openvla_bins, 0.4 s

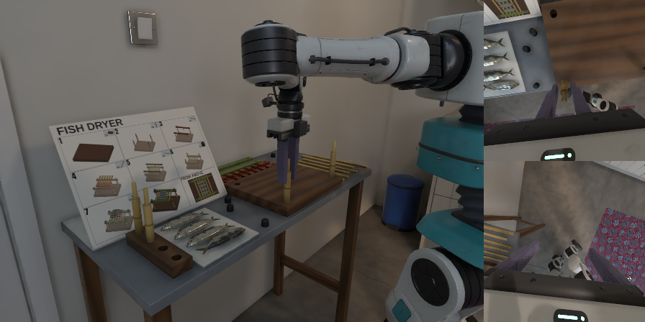R 747 -188 1052, 0 95 31, 82 17 -54, 128. L 123 43 866, 0 95 31, 68 -23 69, 32. Base. Camera 412, 0 -95 -31

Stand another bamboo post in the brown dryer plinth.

128 128 128 128 128 128 255 127 111 122 128 128 128 65 128 128 128
